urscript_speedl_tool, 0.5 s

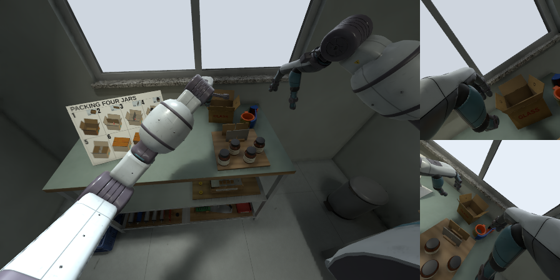R 298 320 566, -1 100 0, -25 0 97, 119, tips 21 -14 152, 30 130 154, 6 130 154. L -11 407 699, 2 89 45, -1 45 -89, 53, tips 22 -22 153, 30 -94 154, 6 -96 154. Base. Head -14 46. Camera 1498, 0 72 70, 100 0 0

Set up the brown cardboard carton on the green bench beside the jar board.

speedl(in_tool([0.060, 0.158, 0.032, 0.00, 0.00, 0.00]), a=5) # right
rq_move(0) # right
set_thumb([0.000, 0.000, 0.000]) # right
set_index([0.000, 0.000, 0.000]) # right
set_middle([0.000, 0.000, 0.000]) # right
speedl(in_tool([0.140, -0.003, 0.099, 0.23, 0.03, 0.13]), a=5) # left
rq_move(171) # left
set_thumb([0.000, -0.018, 0.000]) # left
set_index([0.000, 0.016, -0.001]) # left
set_middle([0.000, 0.016, 0.000]) # left
set_base([0.000, 0.000, 0.000])
set_head([0.00, 0.00])
